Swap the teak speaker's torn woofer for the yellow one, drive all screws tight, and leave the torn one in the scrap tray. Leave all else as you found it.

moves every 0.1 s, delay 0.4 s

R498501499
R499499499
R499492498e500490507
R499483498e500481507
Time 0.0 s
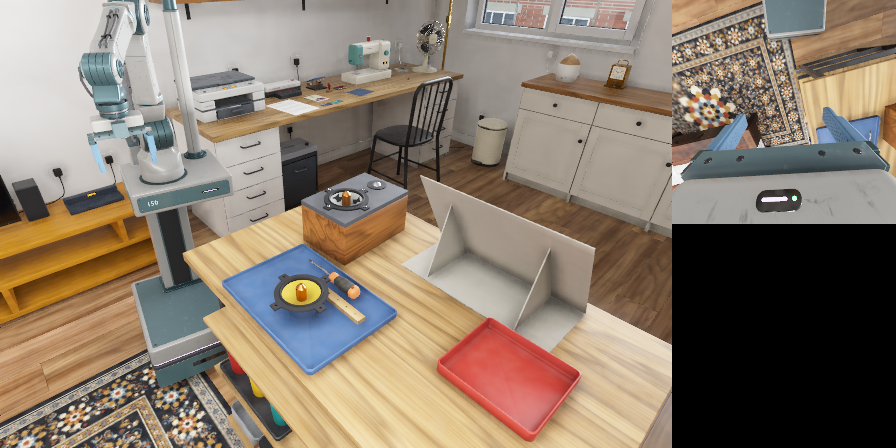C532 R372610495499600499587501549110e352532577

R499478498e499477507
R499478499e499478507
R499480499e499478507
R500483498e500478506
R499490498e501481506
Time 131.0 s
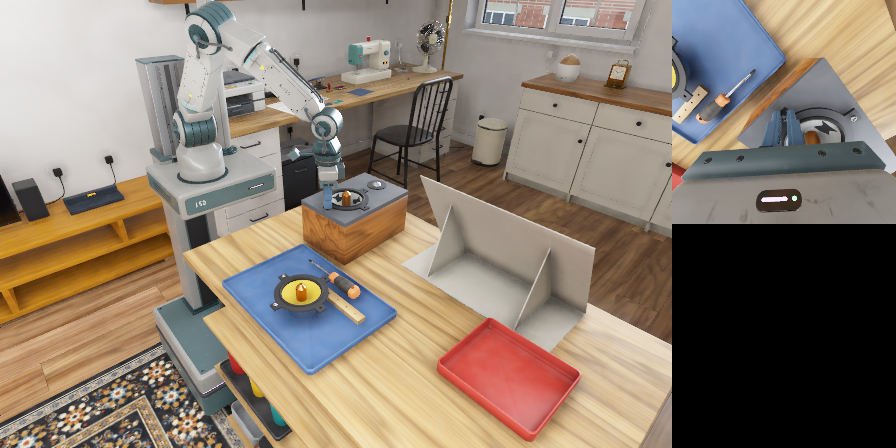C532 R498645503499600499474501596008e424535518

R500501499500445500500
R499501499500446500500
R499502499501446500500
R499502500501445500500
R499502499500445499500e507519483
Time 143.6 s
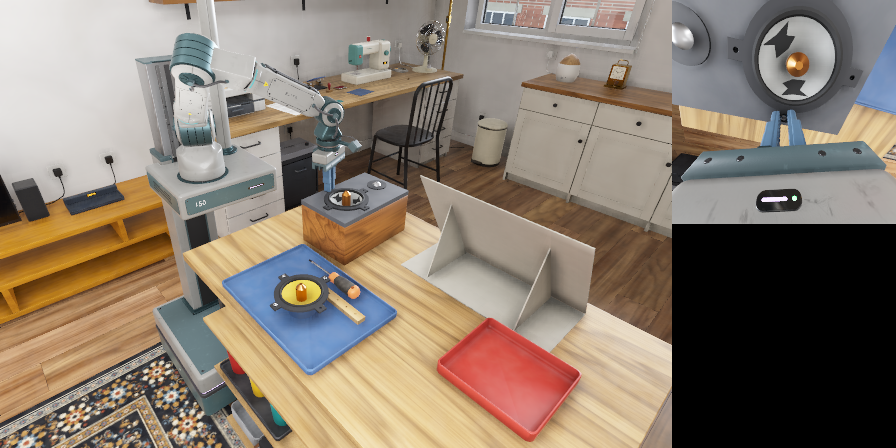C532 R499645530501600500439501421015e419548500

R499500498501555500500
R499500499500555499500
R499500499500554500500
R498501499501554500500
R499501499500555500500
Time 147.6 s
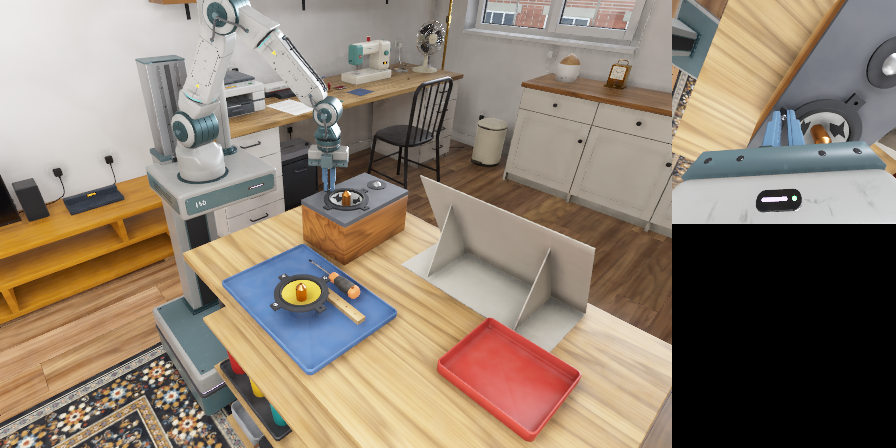C532 R498645529499600500599501516008e429527539

R498501498500445501500e508511484
R498501498500446500500
R498501498500446500500
R498501498500445500500
R498501498500445500500
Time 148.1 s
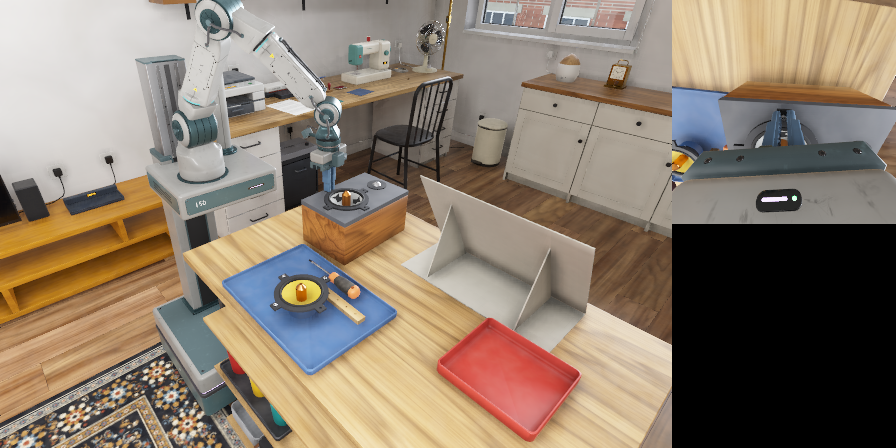C532 R498645529499600499545501589008e426529531

R498501498500445500500e510515481
R498501499500445500500
R498501499500446500500
R498501499500446500500
R498501498500445500500e511521479
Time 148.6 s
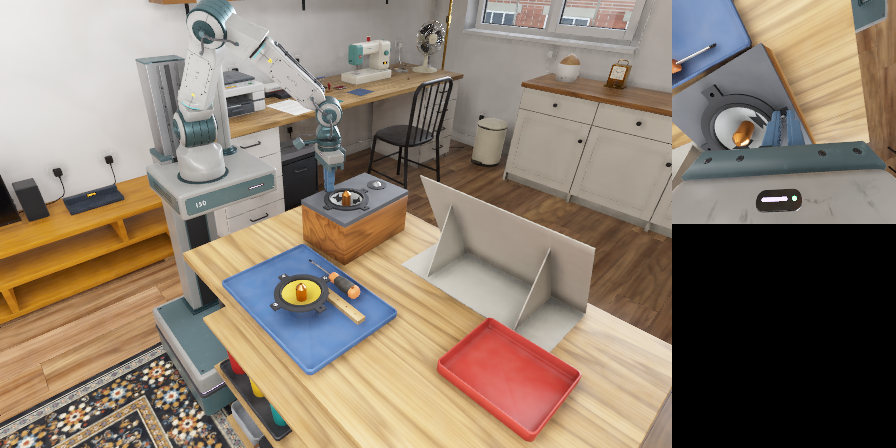C532 R499645529500600499446501584008e423533521

R498501498500445500500
R498501498500446500500
R499501498500446500500
R499501498500445500500
R498501498500449500500e516524484
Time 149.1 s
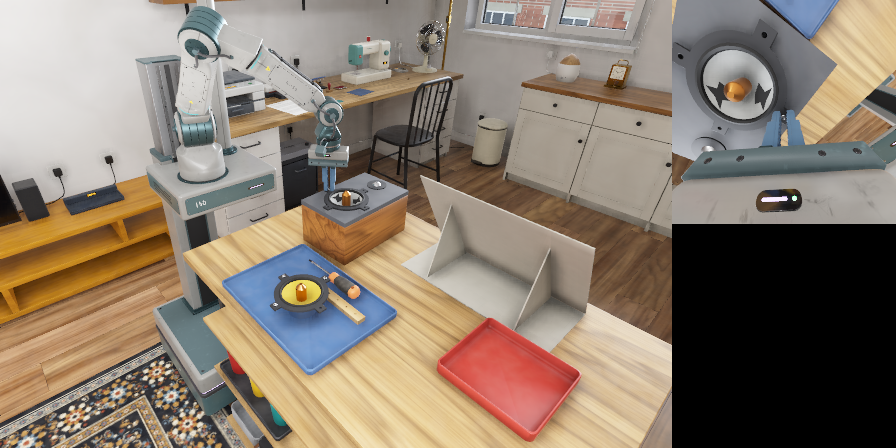C532 R499645529501600499400501496008e420540509

R498501498500469500500
R498502498501493500514
R498502498500521500506
R499502499500544501500
R499501501500554500500
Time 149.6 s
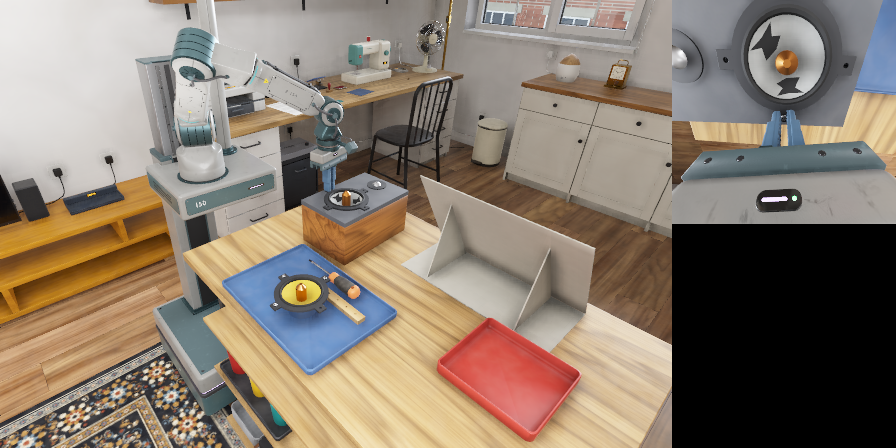C532 R499645530502600500447501415008e418549499

R499501500500555500500
R499501498500555500500e521490524
R499501498500555500500
R499501498500555500500
R499501499500555500500
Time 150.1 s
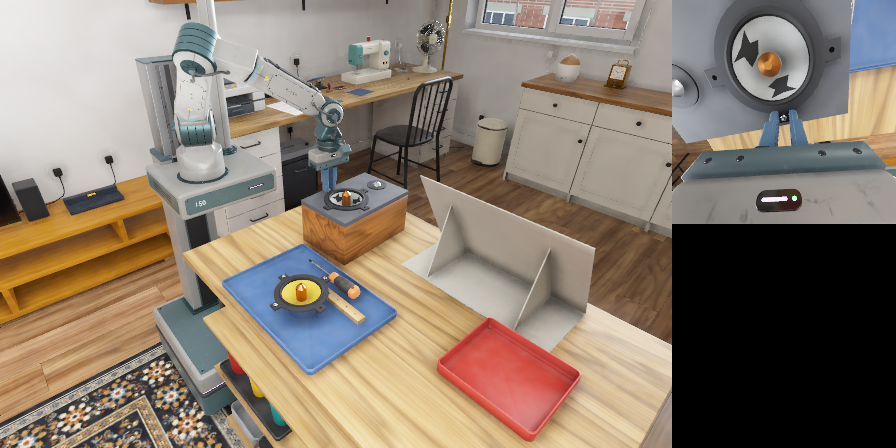C532 R499645529501600500408501461014e420541507

R499501499500555499500
R499501499500555500500
R499501499501555500500
R499501499500554500500e519498519
R498501499500554500500
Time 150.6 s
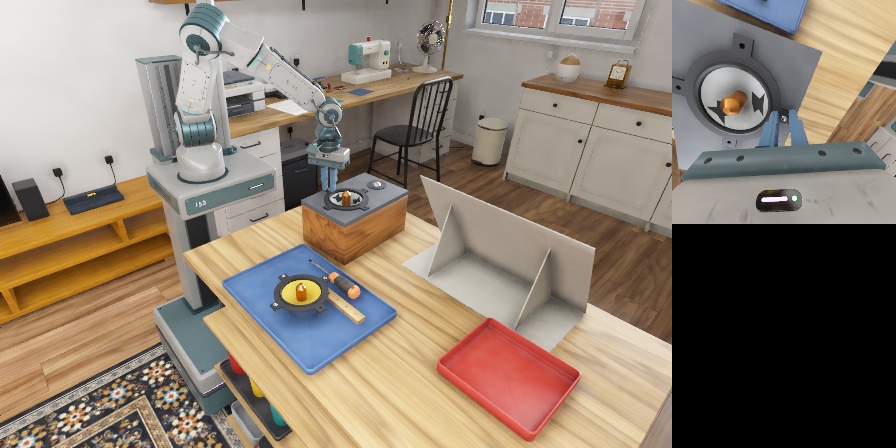C532 R499645529501600499427501568015e423534520

R499501499500555500500
R499501499500555500500
R500501499500554500500
R499501499500554499500
R499501499500555499500
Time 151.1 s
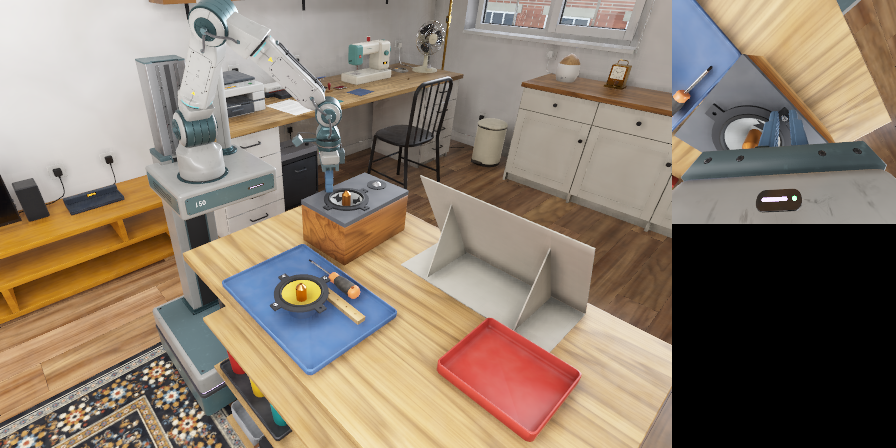C532 R498645528499600499512501599014e426530530

R498501499501555500500e516503515
R499501499501555500500
R499501499500555500500
R499501499500554500500
R499501499500554500500
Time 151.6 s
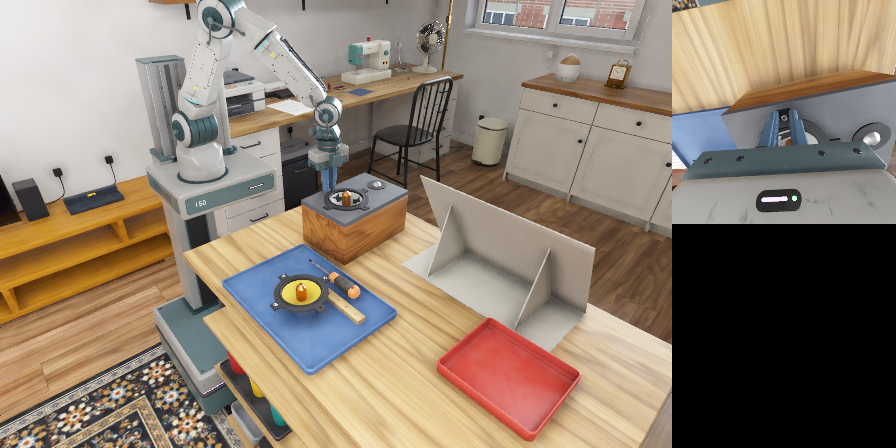C532 R498645529499600500592501540014e429528538

R499501498500555500500
R499501499500555500500
R499501499500555500500e514505514
R499501499500554499500
R499501498500551499500
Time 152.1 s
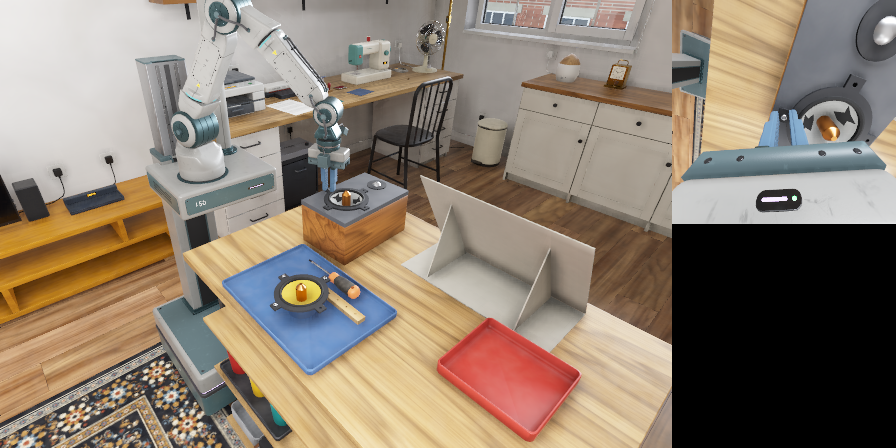C532 R498645530499600501574501433014e432527546

R499501499500532500500
hold
hold
hold
R499501499500477500493
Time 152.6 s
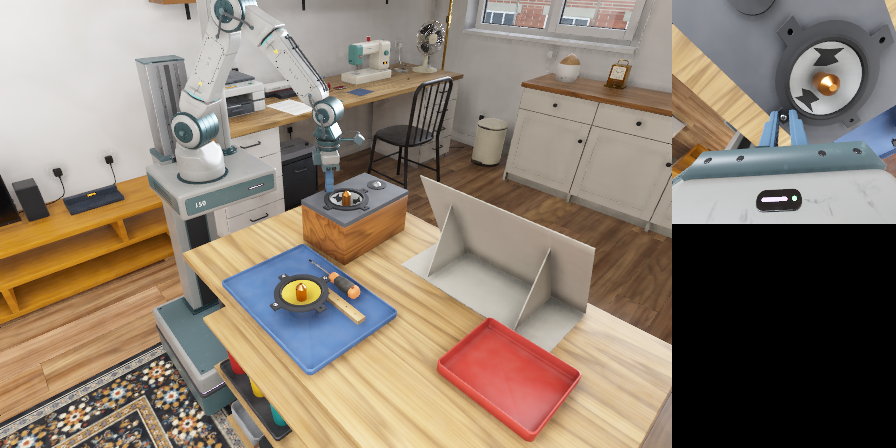C532 R499645530501600501496501400014e434527551

R499501499501454500500
R498501498501445500500
R498501498500445500500
R498501498500445500497
R498501498500445500505
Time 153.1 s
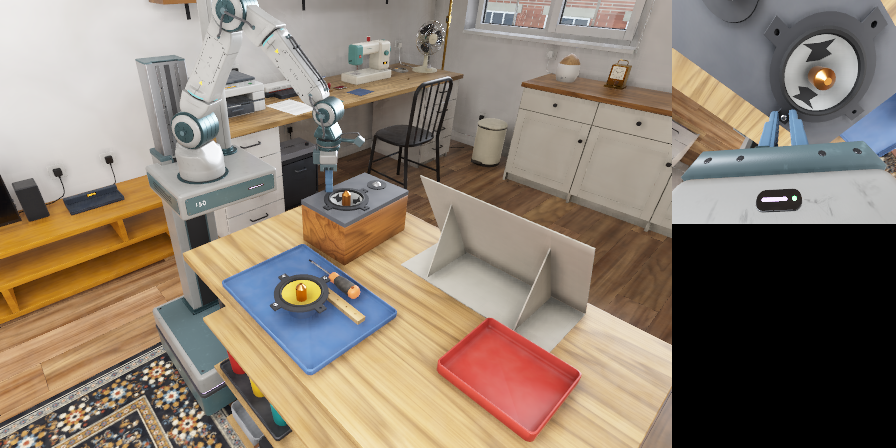C532 R499645530500600501516501401008e433527549

R498501498500445500500e507506487
R498501498500445500500
R498501498500446500500
R499501498500446500500
R499501498500445500500
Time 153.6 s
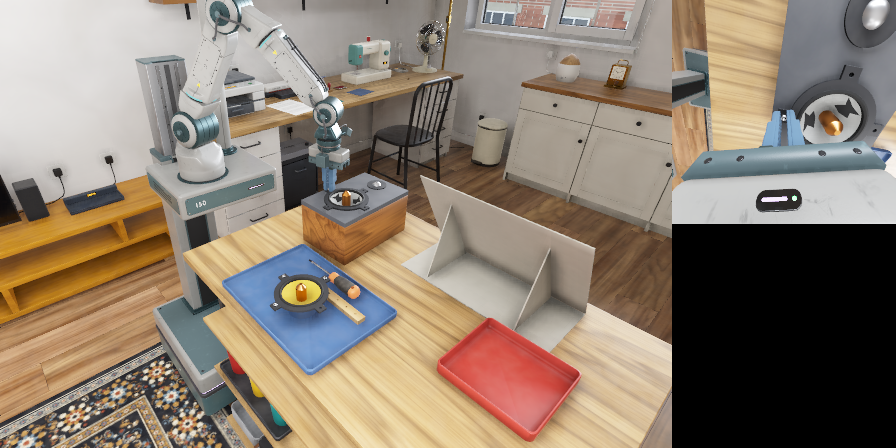C532 R498645530500600501594501465008e430527542

R499501498500445500500
R499501498500445500500
R499501498500445500500e508511484
R499501498500445500500
R499501498500446500500
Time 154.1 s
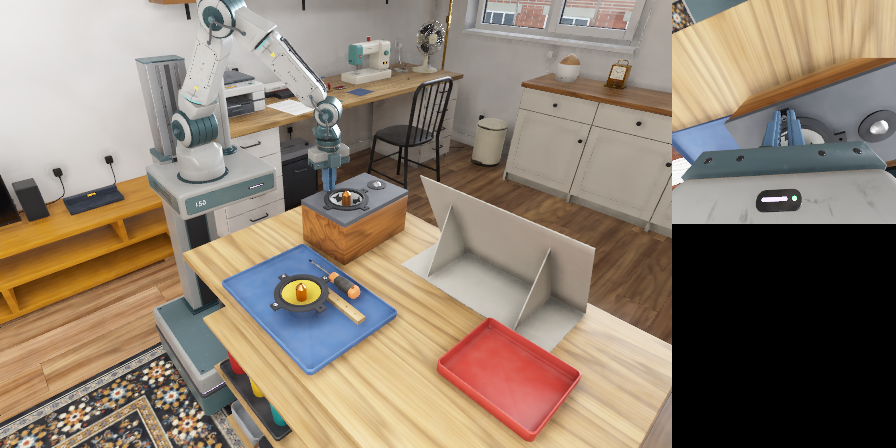C532 R498645529499600500578501563008e428528535

R499501498500446500500
R499501498500445500500
R499501498500445500500e509515481
R499501498500445500500
R499501498500445499500
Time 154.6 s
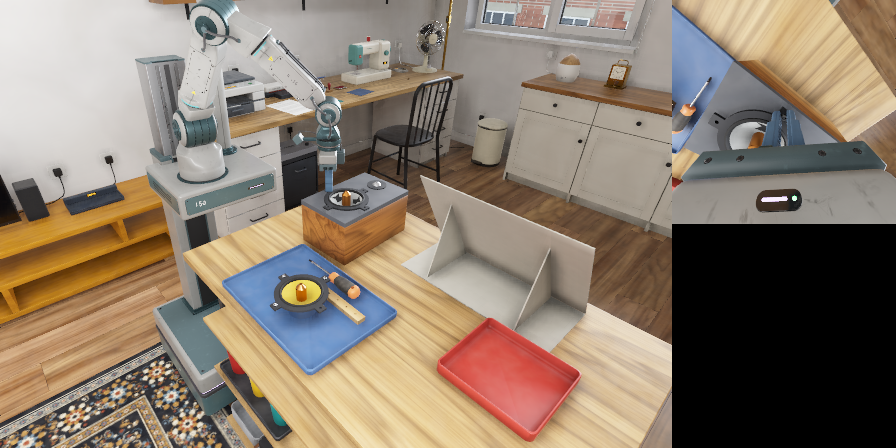C532 R498645529500600499485501599008e425531525

R499501498500446499500
R499501498500446500500
R499501498500445500500e512522479
R499501498500445500500
R498501498500445500500
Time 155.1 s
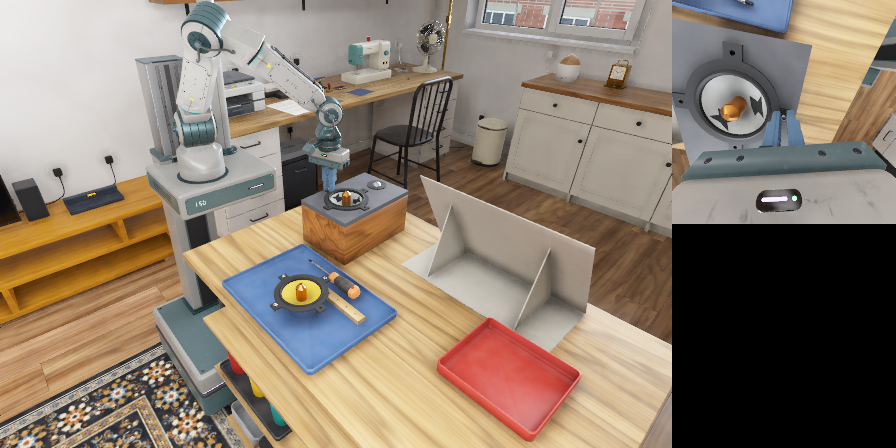C532 R499645529501600499407501537008e421537514

R498501499500445500500
R498501499500449500500
R498502499501469500500
R498502498501493500515e518510499
R498502498500522500506
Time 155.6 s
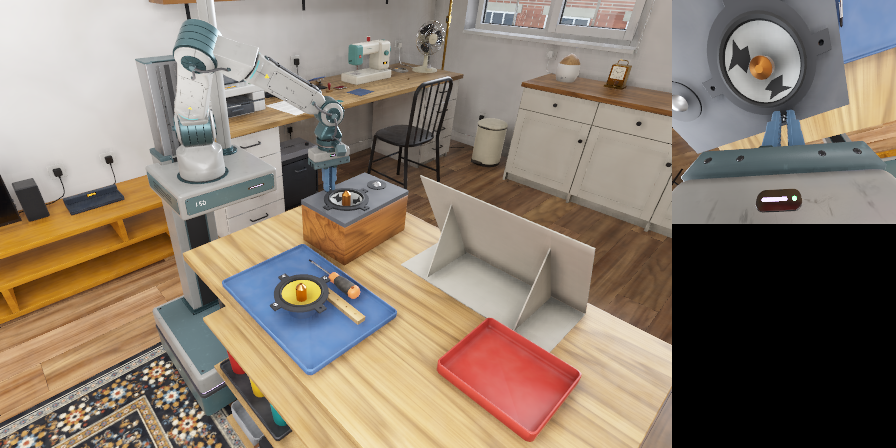C532 R499645530501600500422501438008e419546502

R498501499500544500500
R499501501501554500500
R499500500501555500500e521488525
R499500499500555500500
R499501499500555500500
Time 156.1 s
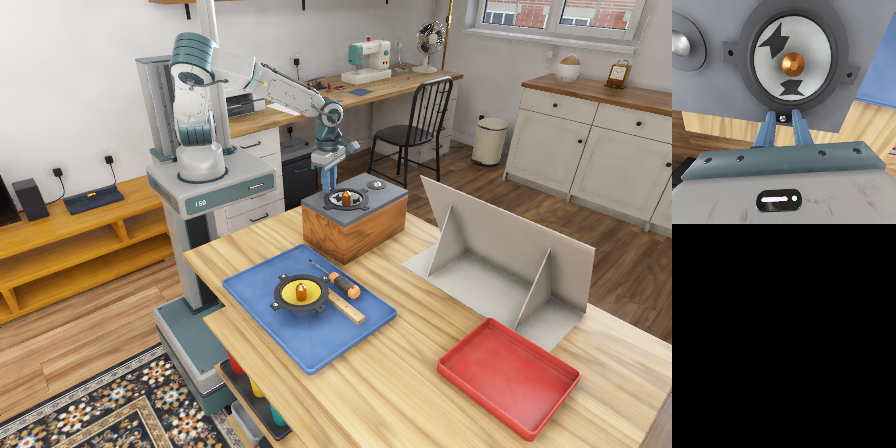C532 R499645529502600500432501427015e419546502

R499501500500555500500
R499501499500555500500
R499501499501554500500e520496521
R499501499501554500500
R499501498500555500500
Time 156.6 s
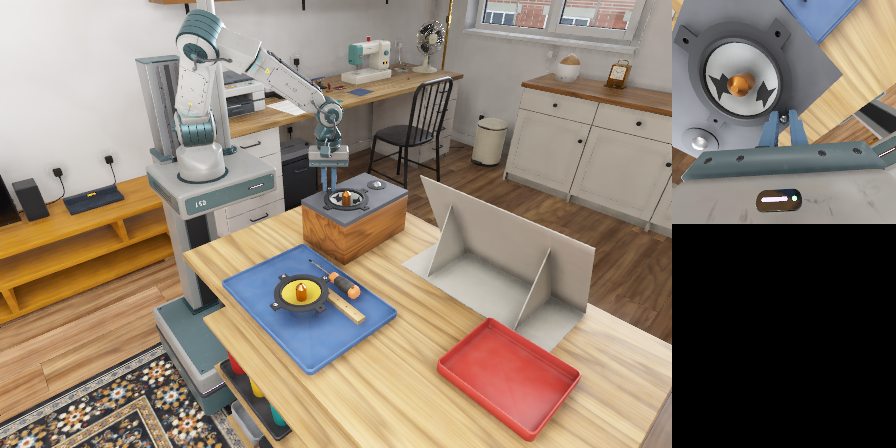C532 R499645529501600499403501523014e422536515

R499501499500555500500
R498501499500555500500
R499500499500554500500
R499501500501554500500e517501516
R499501499501555500500
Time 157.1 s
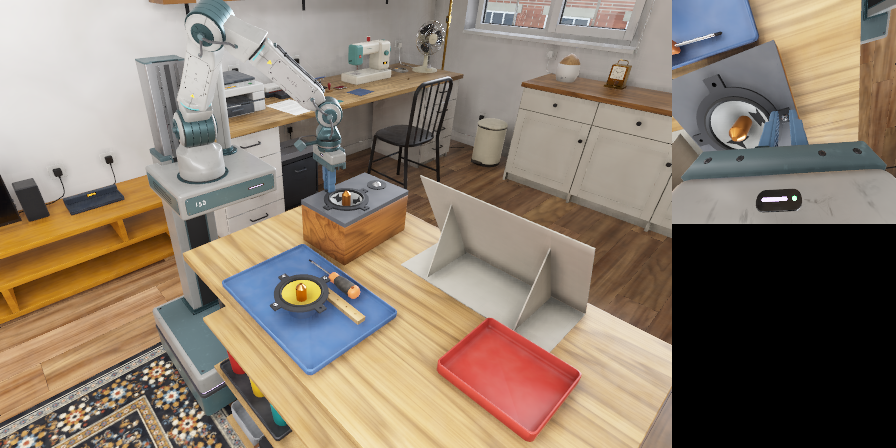C532 R499645529500600499481501598014e425531526

R498500498500555500500
R499500499500554500500
R499501499500554500500
R498501498500555500500
R498500498500555500500
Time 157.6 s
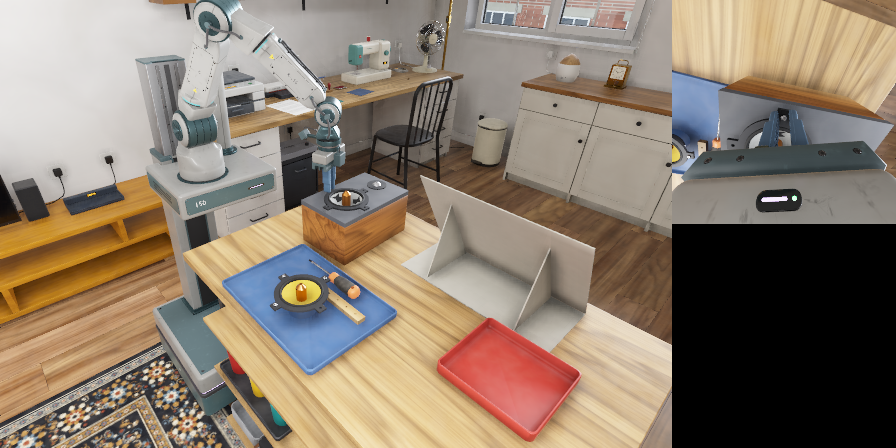C532 R498645529499600500568501573014e428528535

R499501499500555500500
R499501499501555500500e515504513
R499501499501554499500
R499501499500554500500
R499501500500555500500
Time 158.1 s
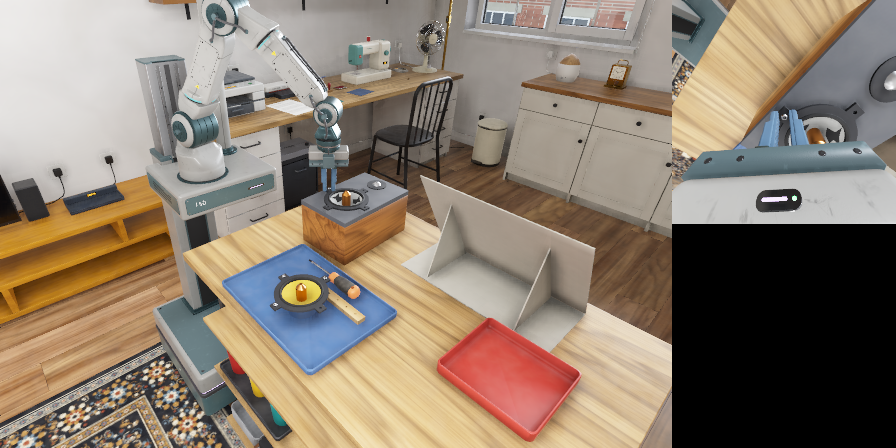C532 R498645529499600500598501478014e431527543

R499501499500555500500
R498501498500551500500
R499501499500531500500
R499501499500511500500
hold
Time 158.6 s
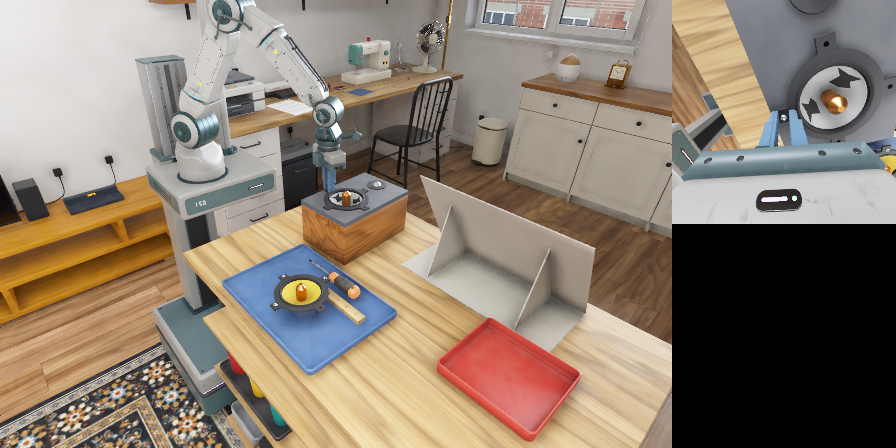C532 R498645530501600501531501405014e433527550

hold
R499500499500476500493
R499500499500453500500
R499500498500445500500e506505489
R499500498500445500500
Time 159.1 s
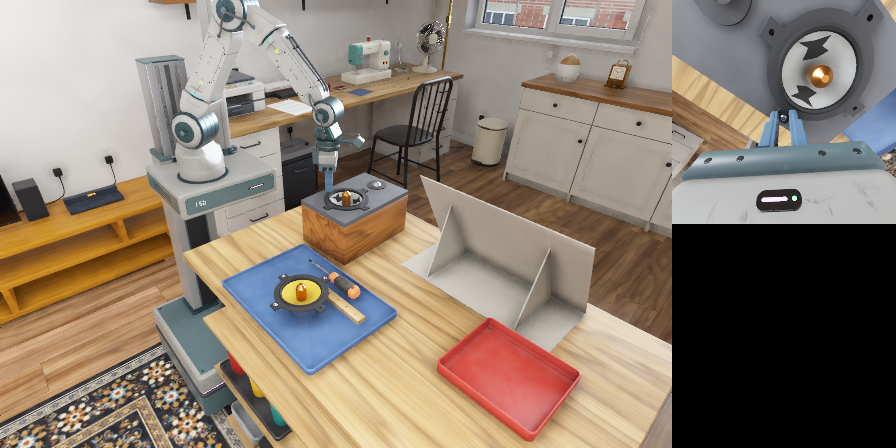C532 R498645530501600501492501400014e434527552

R499501499500445500497
R499501499500445500505
R499501499501445500500
R499501499501446500500
R499501499500446500500
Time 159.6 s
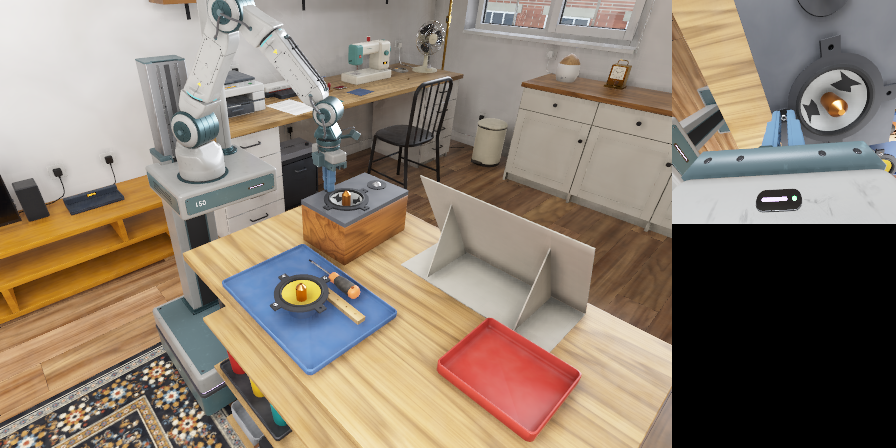C532 R498645530500600501571501430009e431527545

R498501499500445500500
R498501499500445500500e507509486
R498501499500445500500
R498501499500445500500
R498501499500445501500
